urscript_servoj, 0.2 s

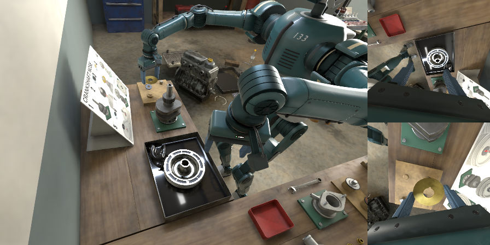R joints 84 37 -95 64 89 -80 91, 582 -282 139, 1 0 -100, 90 44 1, 73. L joints 109 48 -102 64 -67 99 82, 535 347 333, -9 -19 -98, 91 -42 0, 76. Torso joints 452. Base. Camera 762 573 699, -31 -65 -70, -94 33 11
servoj([1.4615, 0.6461, -1.6505, 1.1135, 1.5575, -1.3938, 1.5880]) # right
rq_move(87) # right
servoj([1.9034, 0.8374, -1.7881, 1.1192, -1.1767, 1.7256, 1.4317]) # left
rq_move(80) # left
set_torso([0.452])
set_base([0.000, 0.000, 0.0000])

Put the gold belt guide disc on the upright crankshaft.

servoj([1.5529, 0.6418, -1.6667, 1.1525, 1.6044, -1.4605, 1.3088]) # right
rq_move(110) # right
servoj([1.9045, 0.8363, -1.7879, 1.1169, -1.1766, 1.7274, 1.4310]) # left
set_torso([0.451])
set_base([0.000, 0.000, 0.0003])
